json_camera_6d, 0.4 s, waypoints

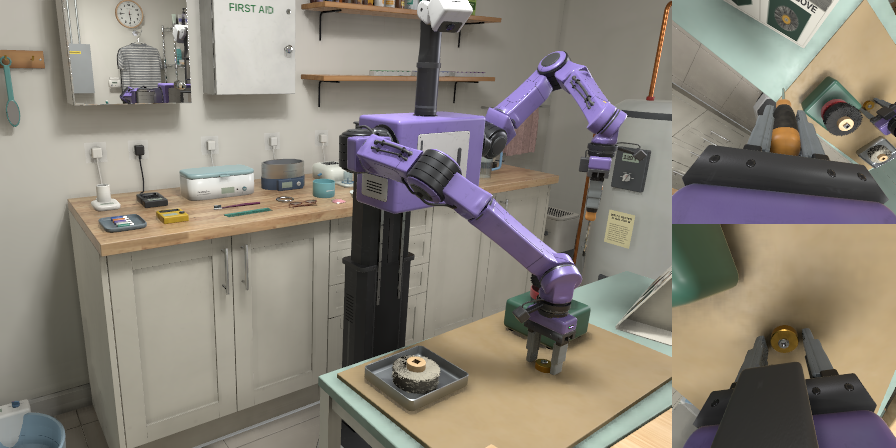R 463 306 1199, -3 96 29, 56 26 -79, 51. L 675 -58 1414, -3 96 29, -43 25 -87, 30. Base. Camera 657, 2 -96 -29
{"right": {"position": [0.463, 0.306, 1.199], "rotation": [0.827, -0.144, 0.543, 0.562, 0.258, -0.786], "gripper": 0.051}, "left": {"position": [0.675, -0.058, 1.414], "rotation": [0.902, 0.147, -0.406, -0.431, 0.250, -0.867], "gripper": 0.030}, "base": [0.000, 0.000, 0.000]}

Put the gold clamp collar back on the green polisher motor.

{"right": {"position": [0.463, 0.309, 1.200], "rotation": [0.827, -0.144, 0.544, 0.563, 0.246, -0.789], "gripper": 0.051}, "left": {"position": [0.674, -0.059, 1.413], "rotation": [0.902, 0.147, -0.406, -0.431, 0.250, -0.867], "gripper": 0.021}, "base": [0.000, 0.000, 0.000]}
